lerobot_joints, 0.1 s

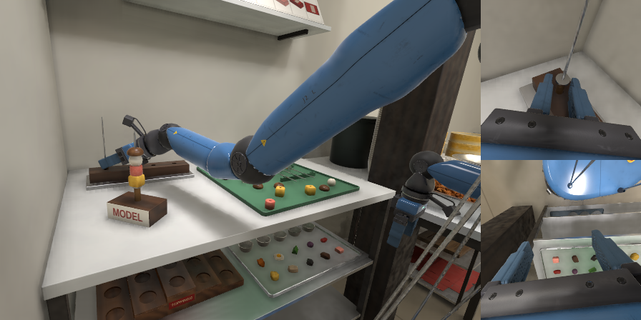R joints 5 -44 141 0 -93 -5, 192 -224 756, 7 0 -100, 0 100 0, 94. L joints 7 40 56 -49 -48 -124, 800 424 907, 64 64 -42, 70 -71 0, 28. Torso joints 599. Camera -2 560 1129, 75 -61 -26, -62 -78 6
{"right_j1.pos": 5.2, "right_j2.pos": -43.7, "right_j3.pos": 141.0, "right_j4.pos": 0.4, "right_j5.pos": -93.2, "right_j6.pos": -5.3, "right_grip.pos": 100, "left_j1.pos": 6.5, "left_j2.pos": 39.7, "left_j3.pos": 55.9, "left_j4.pos": -48.7, "left_j5.pos": -48.2, "left_j6.pos": -124.2, "left_grip.pos": 29, "t1.pos": 599.5}

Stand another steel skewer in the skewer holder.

{"right_j1.pos": 5.3, "right_j2.pos": -43.7, "right_j3.pos": 141.0, "right_j4.pos": 0.4, "right_j5.pos": -93.2, "right_j6.pos": -5.4, "right_grip.pos": 100, "left_j1.pos": 5.6, "left_j2.pos": 37.7, "left_j3.pos": 60.9, "left_j4.pos": -47.5, "left_j5.pos": -50.9, "left_j6.pos": -126.4, "left_grip.pos": 29, "t1.pos": 599.5}
